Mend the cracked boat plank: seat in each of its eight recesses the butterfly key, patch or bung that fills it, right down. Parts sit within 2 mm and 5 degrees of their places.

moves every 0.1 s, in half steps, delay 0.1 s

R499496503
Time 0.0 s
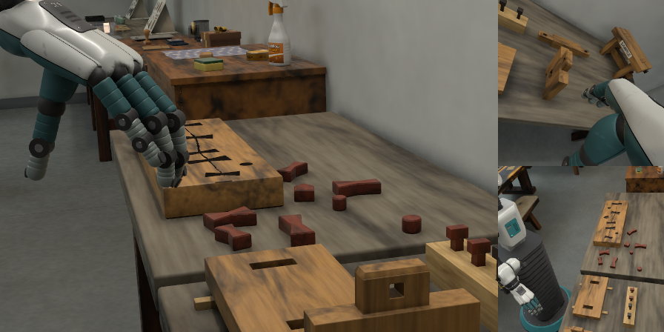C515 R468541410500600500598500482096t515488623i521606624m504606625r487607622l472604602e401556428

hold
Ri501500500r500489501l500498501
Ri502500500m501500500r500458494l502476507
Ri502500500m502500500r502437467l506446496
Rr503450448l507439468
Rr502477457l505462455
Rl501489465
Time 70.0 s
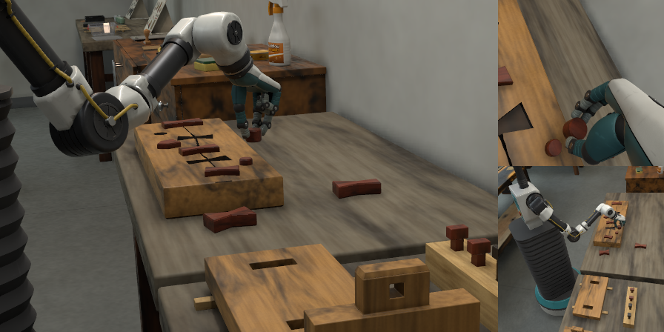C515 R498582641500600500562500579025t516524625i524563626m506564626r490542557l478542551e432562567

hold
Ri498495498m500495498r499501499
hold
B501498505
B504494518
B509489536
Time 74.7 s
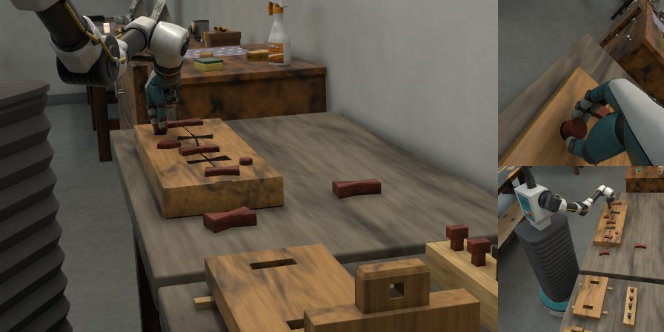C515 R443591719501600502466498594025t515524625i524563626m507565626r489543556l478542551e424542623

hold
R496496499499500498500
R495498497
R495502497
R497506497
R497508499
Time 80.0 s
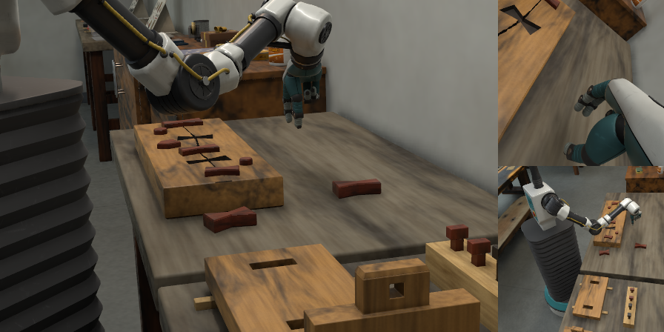C515 R520582663500600500490500599047t515516625i524577626m507578625r490540566l478539559e468550587

R511498482t500502500i500498500m499499500
R529498459t500506499i499496499m499497499r500500499l501500499
R545498432t500503500i500497500m500496500r500500501l501500500
R553498419500498500500t500504500i500497500m500498500r500501500
R559498411t500499500i501500500m500501500r500500501
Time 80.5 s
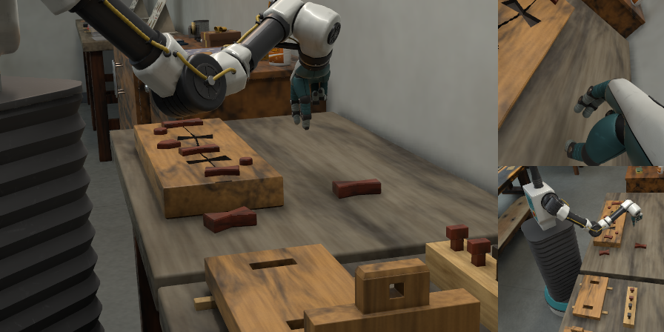C515 R525582656500600500490500599040t515520624i524574625m506575625r490540565l479539559e473550581

R563500410500498500500i500500499m500499500
R565510409500498500500t500499500i500501500m500499500
R564522414
R553540430500498500500
R535552453
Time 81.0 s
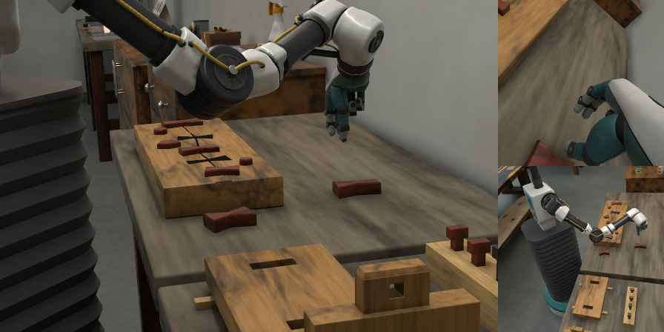C515 R539584636500600500488500599040t515520624i524574625m506574625r490540566l479539559e483546563

R515552476
R503542489
R497520497
hold
R497496499
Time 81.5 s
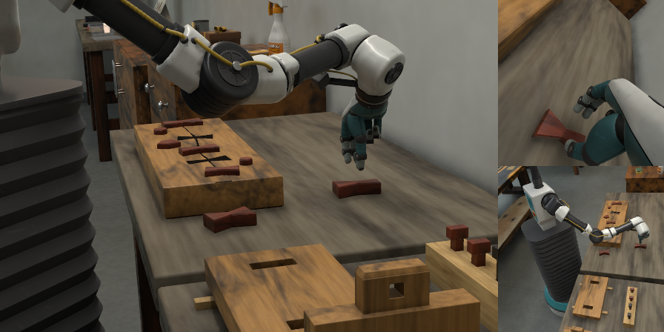C515 R546596627499600500487500599039t515520624i524574626m506574625r490540566l479539559e484545562

hold
hold
R498510501
R498524501
R496534501
R496534499
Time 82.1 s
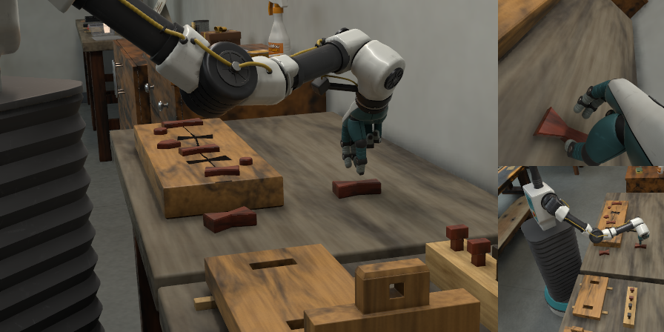C515 R546599627500600500487500599039t515520624i524574626m506574625r490540566l479539559e484546563

R496530499
R497522499
R497510499
hold
hold
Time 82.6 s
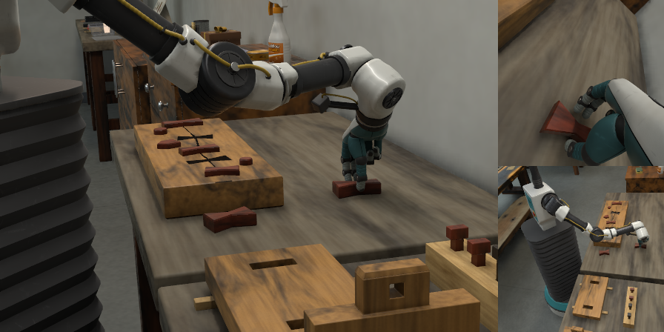C515 R546607627500600500487500599039t515520624i524574626m506574625r490540566l479539559e483546566

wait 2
Rt500505500i500494500m500495500
hold
Rt500505500i500494500m500495500
Rt500504500i500494500m500495500
Rt500504500i500494500m500495500
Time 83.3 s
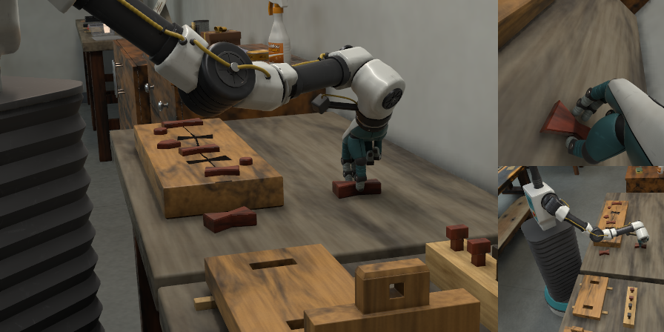C515 R546607627500600500487500599029t515524624i524568626m506569625r490540566l479539559e483546565

Rt500504500i500494500m500495500
Rt500505500i500494500m500495500
Rt500502500i500499500m500495500
Rt500500499m500495500
Rt500503499i499496499m500500499
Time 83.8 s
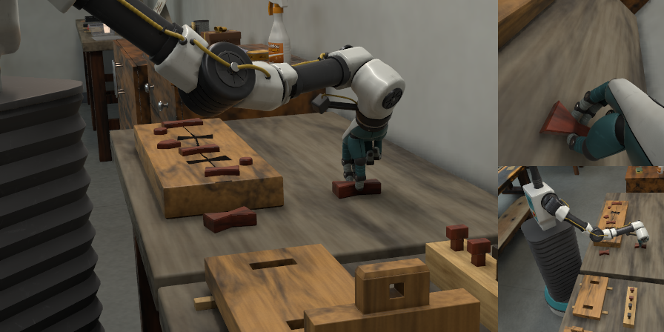C515 R546607627500600500487500599019t515528625i524562626m506562625r490540566l479539559e483546565

Rt500508498i499494498m500499499r500500499l500500499
Rt501512497i499493498m500498498r500500497l500500497
Rt501511498
Rm500496499r500500497l501500497
R496486501r500500497l501501497
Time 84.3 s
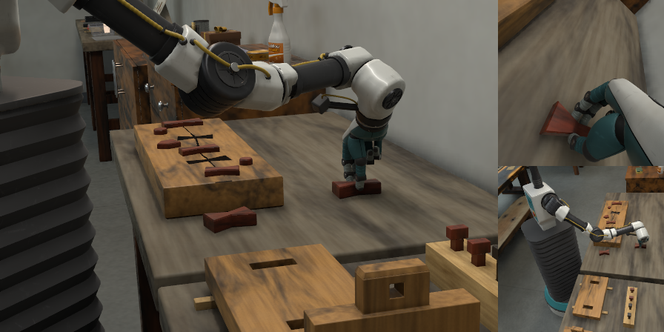C515 R546607627500600500487500599017t515529624i524561626m506561625r490540564l479539557e483546565

R495466504r500500497
R495436504501504497500
R496408501501508497500r500500497l500500498
R492402503500518500500
R487416506501530502500
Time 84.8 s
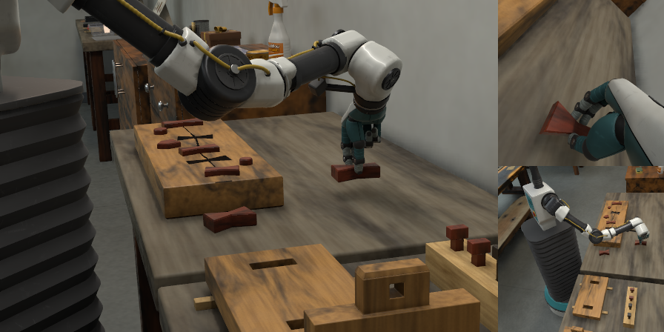C515 R546596628501600500490500599017t515529625i524561626m507561625r491540560l479540554e484546561

R480440511501540502500t502510497r499501498l500501499
R477462514500546500500
R474478517500552500500
R471488516500556500500r500501499l500501499
R471492516500558500500
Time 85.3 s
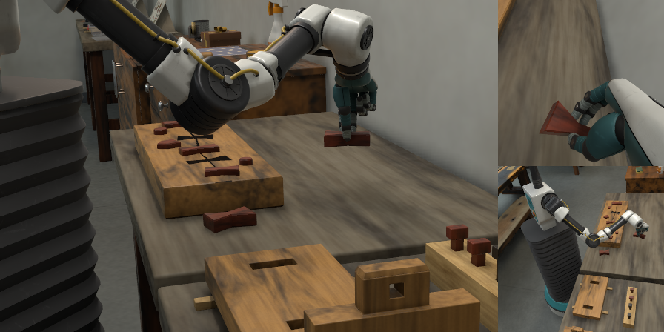C515 R542583631500600500524500597017t515530624i524561626m507561625r490540557l479541552e480551554

R471496514500558500500
R471498516500558500500r500502499
R471498516500560500500
R474498517500556500500
R475496514498550501500
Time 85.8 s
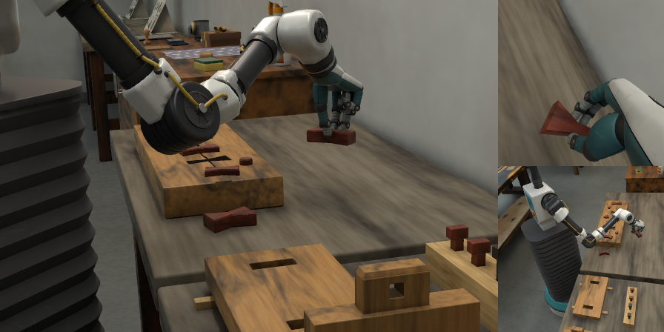C515 R535582634500600500569500573017t515529624i524561626m507561625r490543556l478542551e468560561

R480496511498542501500
R485496507497532499500
R491498505499518498500
R494496502500508500500
hold
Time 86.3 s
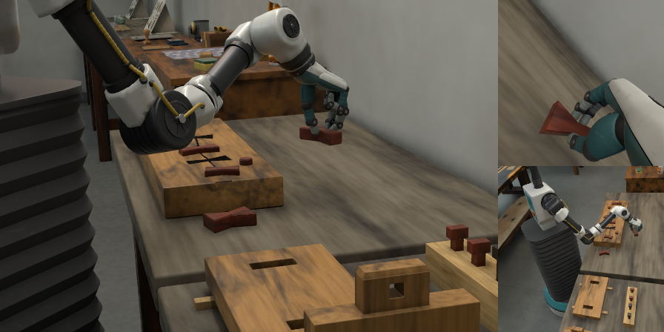C515 R532582637500600500588500547017t515529624i524561626m507561625r490543556l478542551e459563571

R497496499
hold
hold
B501504497
B502512492
B504521487
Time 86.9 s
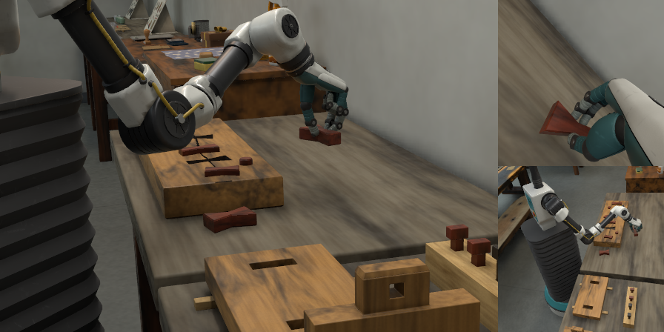C515 R531582637500600500589500545017t515530624i524561626m507561625r490543556l478542551e458563572

R491492505499500498500 B506530481
R493494504 B508538476
B510545471
B512551467
Rt502509498m499495498 B513556464
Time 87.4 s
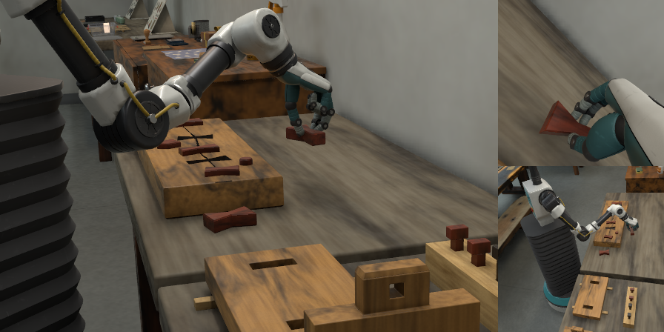C515 R523582638500600500592500538017t515530624i524561626m507561625r490543556l478542551e445563579

B514562461
B515566458
B516568456
B517570455
B517570455
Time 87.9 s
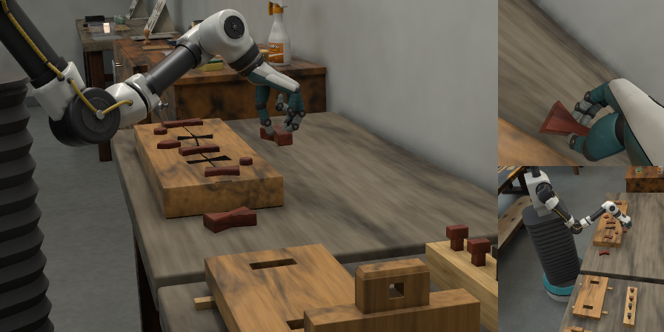C515 R509582641500600500597500524017t516529624i524561626m506560625r490543556l478542551e423563594

B516569455
B515566457
B515565458
B514561461
B513555464
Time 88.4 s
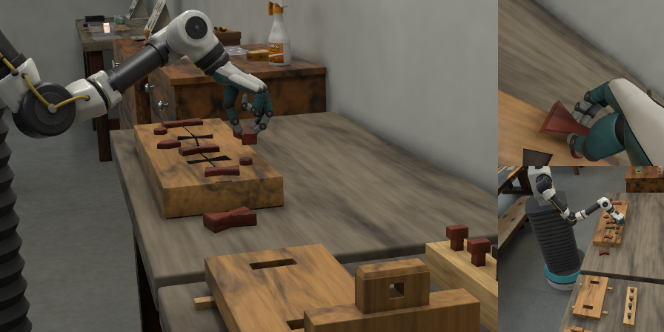C515 R495582647500600500600500510017t516529624i524561626m506560625r490543556l478542551e402563614

B511550468
B509543472
R497496499 B508535477
B506527482
B504519488
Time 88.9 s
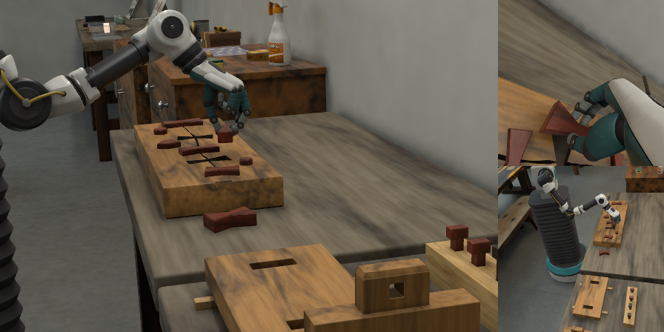C515 R484582654500600500600500497017t516529624i524561626m506560625r490543556l478542551e389563630

B502510494
hold
hold
hold
hold
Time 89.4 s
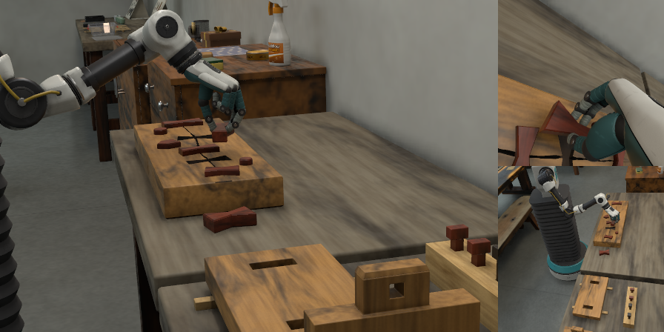C515 R482582654500600500600500495017t516529624i524561626m506560625r490543556l478542551e386563634

hold
R494494502500510500500
R492494496500522500500t500510498i499495499m500497498
R489494493500536500500
R486494490500546500500
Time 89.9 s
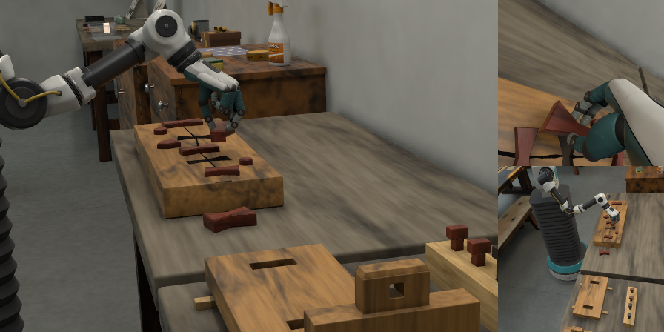C515 R482582654500600500599500488017t515529624i524561626m506560625r490543556l478542551e386563636

R486494490499552498500
R486494490499554498500
R487496492500556500500
R487496492500556500500
R486498490498556501500
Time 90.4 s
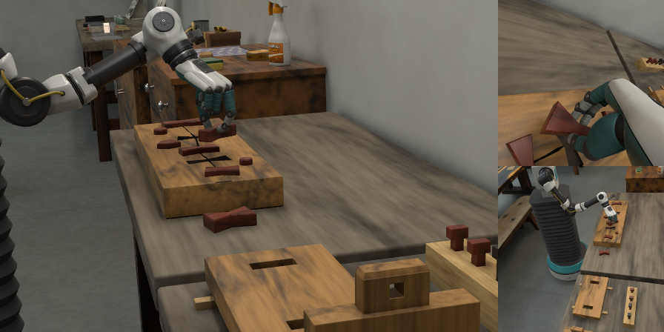C515 R479582651501600500584500446017t515529625i524561626m506561625r490543556l478542551e386563643

R484498490498554501500
R484500490500554500500
R486502490500554500500
R488510489500548500500
R489518491500540500500
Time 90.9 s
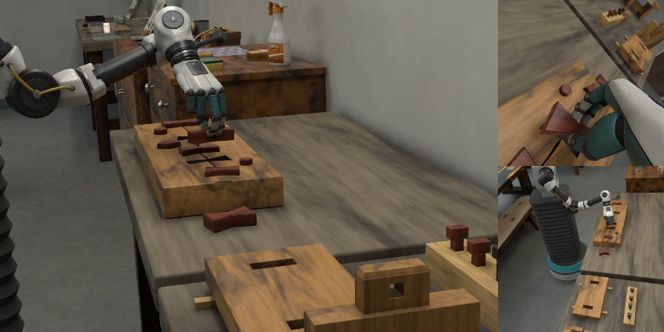C515 R476583649501600500550500413017t515529625i524561626m506561625r490543556l478542551e389559650

R492528494500526500500
R495528497500514500500
R496518499
hold
hold
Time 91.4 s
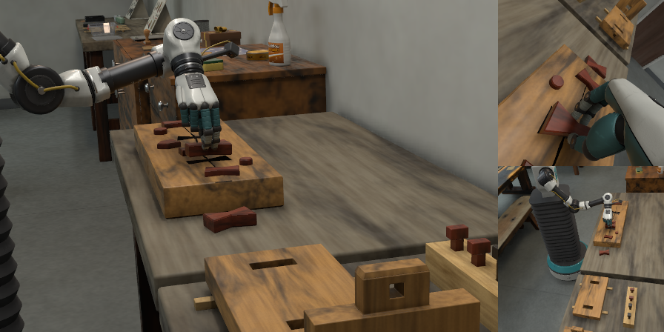C515 R475589647500600500530500405017t515529625i524561626m506561625r490543556l478542551e391558651

hold
R497496499502502499500
R497498497504504499500
R496500495506504498500
R494502496
hold
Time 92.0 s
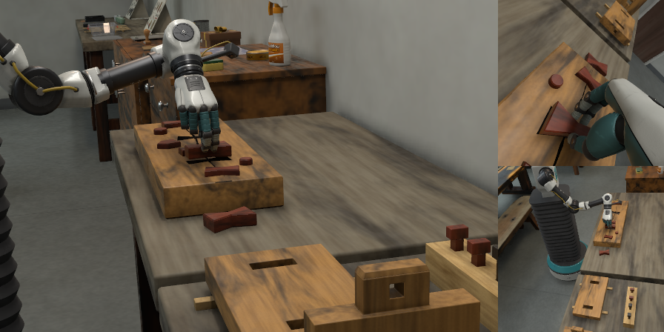C515 R475590647501600502529502404017t515529625i524561626m506561625r490543556l478542551e391559650

hold
hold
R498500501501500497500
R500504500503500497500
R500506500
R499506503
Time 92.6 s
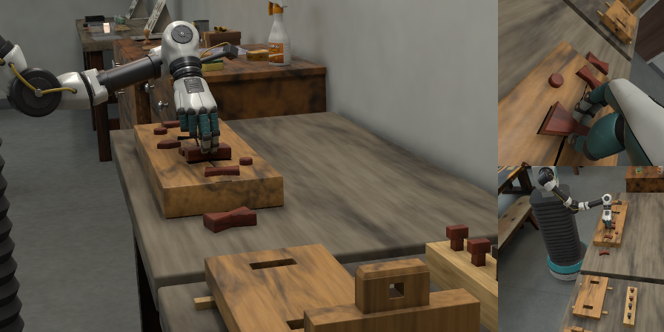C515 R474591646502600504528503404017t515529625i524561626m506561625r490543556l478542551e390559649

R499508503
R499508503
R498506501
R498504501
R498502501
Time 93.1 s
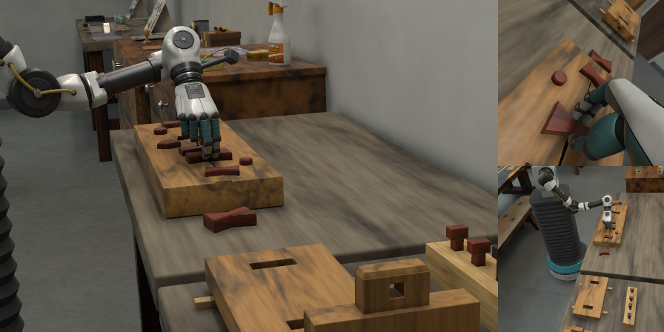C515 R475593647503600504528503404017t515529625i524561626m506561625r490543556l478542551e390560649

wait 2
Rt502507498i500496499m500497499
Rt501502500i500499500m500499500
R498494501t500499500i500501500m500501500
R498490501t500497500i500503500m500503500
R497472499t500495500i500505500m500505500
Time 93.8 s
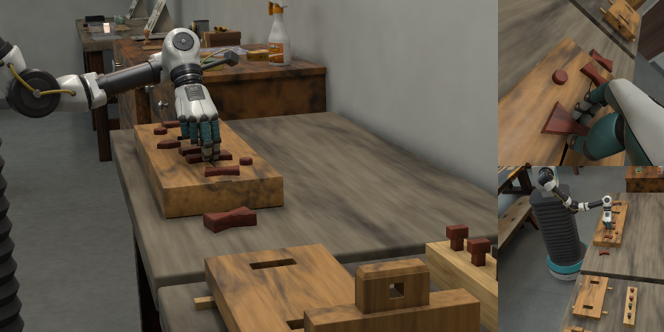C515 R475594647503600504528503404019t515528625i524562626m506562625r490543556l478542551e389560649

R499452492t500489499i499513499m500512500r500498504l500498504
R508442460500498500500t500493499i499510499m500510500r500499504l500499503
R514446426498496501500r500498507l500498506
R519462399498494501500i500501500
R521480390498492501500r500499505l500500503
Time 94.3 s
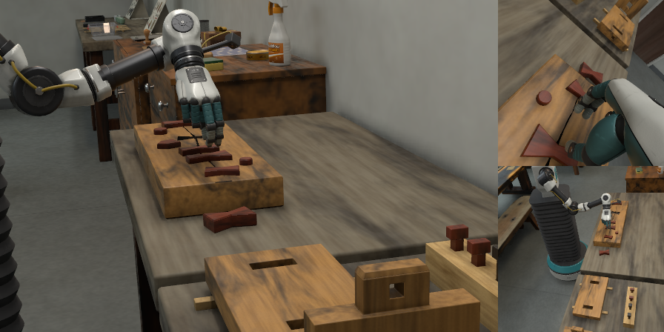C515 R477583637502600504530503405040t515519624i523574625m506573625r490541562l478540556e393558643

R519490386498492501500r500500502l501500502
R517492387496492501500t500501501r500500502
R517494385496494501500
R518500382498492501500l500500501
R521510384498492501500
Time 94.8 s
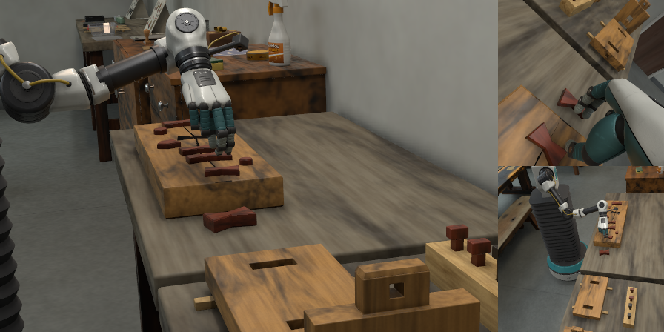C515 R482582607501600502536501407039t515520625i523574625m506574625r490540566l479539559e395555619

R519524393498494501500
R514540415497496499500
R507552443497496499500
R503552472
R502542493
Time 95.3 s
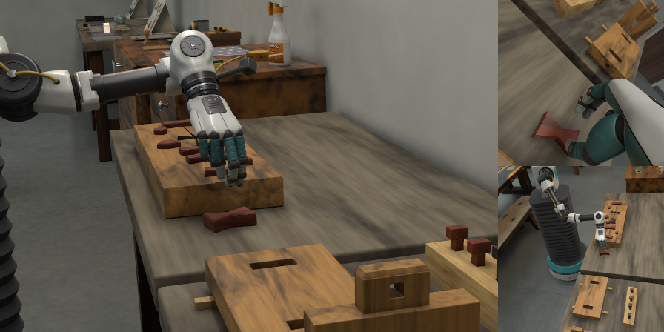C515 R486592585500600501541501409039t515520625i523574625m506574625r490540566l479539559e395550604

R501522502
hold
hold
hold
R495510504
R496524506
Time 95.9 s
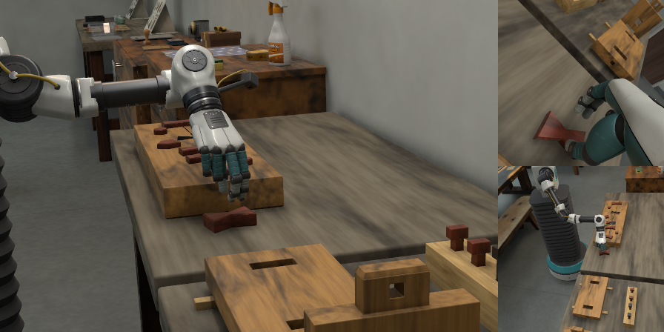C515 R487596585500600500541500409039t515520625i523574625m506574625r490540566l479539559e394551606

R495534504
R497532503
R496532501
R496526501
R496514501
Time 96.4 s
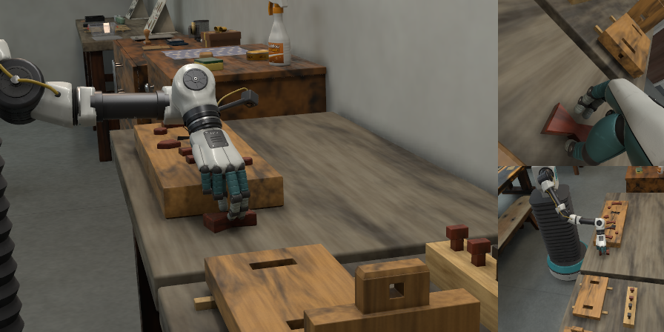C515 R486605586500600501541500409039t515520625i523574625m506574625r490540566l479539559e394553609

hold
R498496501
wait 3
Rt500506500i500495500m500496501
hold
Rt500506500i500495500m500495500
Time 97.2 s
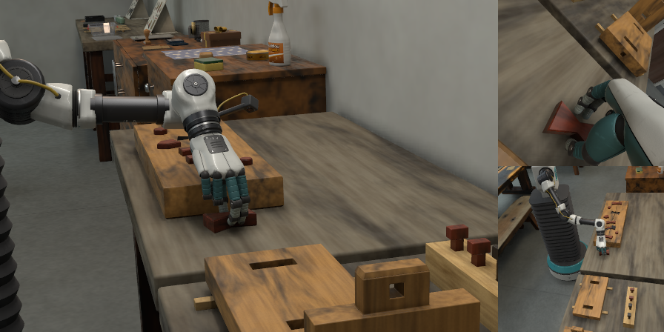C515 R486607586500600500541500409034t515523625i523571626m506572625r490540566l479539559e394553609

Rt500505500i500495500m500494500
Rt500505500i500495500m500494500
Rt500505500i500495500m500495500
Rt500505500i500494500m500494500
Rt500500499i500497500m500499500
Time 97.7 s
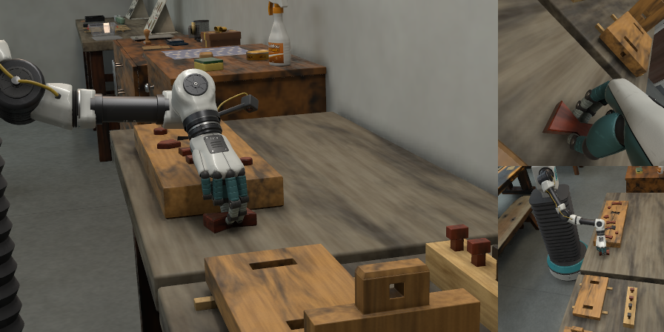C515 R486607585500600500541500409020t515529625i524564626m506565626r490540566l479539559e394553609

Rt501506498i500498499m500497498
Rt501511497i499497499m500496498r500500497l500500497
Rt501512497m500496498l501500497
Ri499496499r500500497
Rt501509497r500500497l501501498
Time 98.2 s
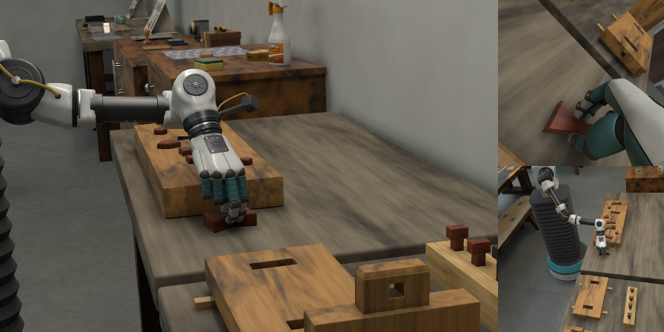C515 R486607586500600500541500409018t515531624i523564626m506564626r490540563l479539557e394553609

Rt501509498i500495498l501500498
Rr500500497l500500498
Rr500500497l500500498
R496484501
R496462499r500501497l500501498
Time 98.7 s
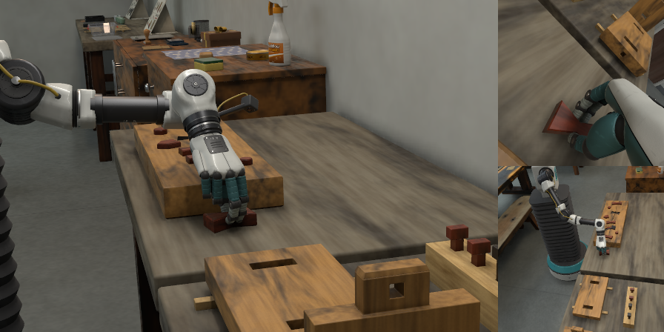C515 R486607586500600500541500409018t515530625i524563625m507564625r491540559l479540554e394553609

R494430502498496501500
R493402511500490500500
R489398531500478500500i499496499r499501499l500501499
R487412557500462500500
R483442577501448502500
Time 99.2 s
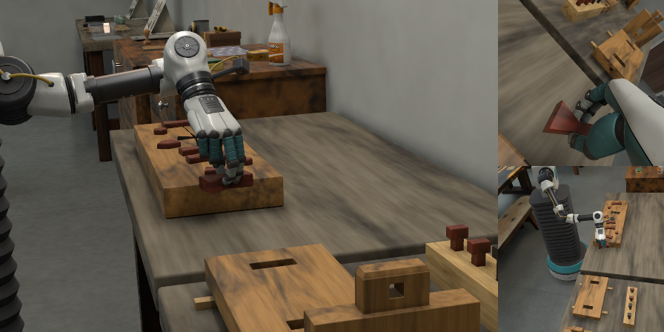C515 R485588589501600500550500414018t515530625i523563625m507564625r490541557l478541552e392552602

R482470586501442502500r500502499
R481488590500440500500
R480494593500438500500
R480496593500438500500
R481496590503440501500
